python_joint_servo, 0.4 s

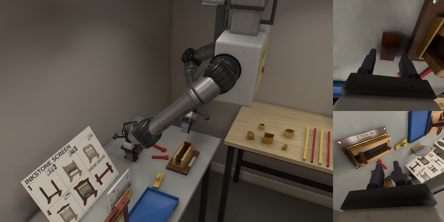R joints 59 24 -120 124 17 -44 -50, 231 35 185, 3 61 -79, 5 79 61, 26. L joints 46 24 -87 69 56 -63 44, 488 155 34, 0 0 -100, -13 -99 0, 58. Torso joints 559. Base. Camera -161 1259 1114, 32 -78 -53, -93 -38 0
right.servo_j([1.032, 0.419, -2.093, 2.169, 0.299, -0.771, -0.865])
right.gripper.move(0.026)
left.servo_j([0.800, 0.426, -1.513, 1.203, 0.971, -1.098, 0.773])
left.gripper.move(0.058)
torso.move(0.559)
base.move(0.000, 0.000, 0.000)

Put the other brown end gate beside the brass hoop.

right.servo_j([0.978, 0.477, -2.054, 2.170, 0.190, -0.666, -0.862])
left.servo_j([0.800, 0.426, -1.513, 1.202, 0.971, -1.098, 0.772])
